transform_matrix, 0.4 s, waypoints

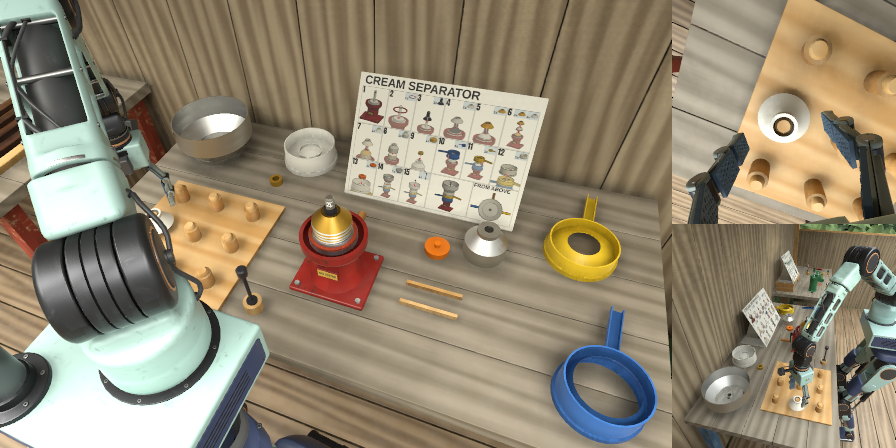R 398 408 81, -1 0 -100, 63 -78 -1, 94. Base. Camera -133 -340 815, 61 30 -73, 37 -92 -7
matrix: 0.781 0.625 -0.006 0.398 0.625 -0.781 0.003 0.408 -0.003 -0.006 -1.000 0.081; gripper: 0.094
base: 0.000 0.000 0.000

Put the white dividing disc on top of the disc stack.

matrix: 0.780 0.626 0.000 0.395 0.626 -0.780 0.000 0.407 0.000 0.000 -1.000 0.026
